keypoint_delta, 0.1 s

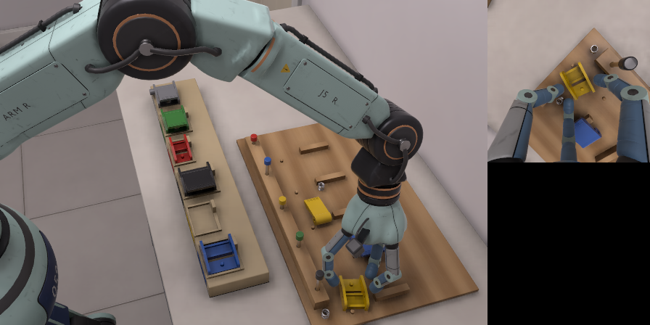R 193 753 465, 1 95 -32, -51 28 81, 41, tips 0 -17 147, 44 25 146, -15 8 147. Base. Camera 794, 0 73 69, 100 0 0

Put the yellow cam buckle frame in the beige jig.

R500502499502499497498501505t500500500i500500500m500500500 B500500500
